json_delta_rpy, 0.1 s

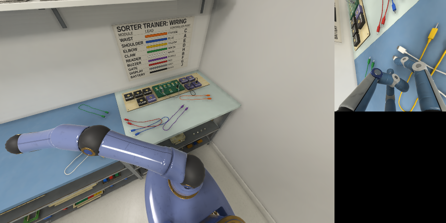R 489 371 80, 33 -63 -70, -34 61 -72, 28, tips 0 28 102, 17 9 146, -16 9 146. Base. Camera 9 118 654, 57 -28 -77, -44 -90 0

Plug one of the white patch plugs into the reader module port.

{"arm": {"position": {"x": 0.5, "y": 4.2, "z": -7.9}}}
